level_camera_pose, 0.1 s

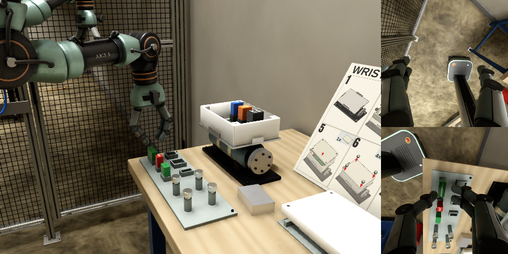R -104 313 782, 6 100 4, 82 -7 56, 25, tips 0 -21 145, 12 21 147, -12 20 147. L -384 142 1247, 0 100 0, 80 0 -61, 126, tips 0 75 145, 12 -74 147, -12 -74 147. Base. Camera 384, 0 34 94, 100 1 0
R474578445506600504582493556025t500500500i500500500m500500500 L404535562500600500580500439126t500500500i500500500m500500500 B500500500

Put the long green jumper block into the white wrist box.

R474579445507600504589492546025
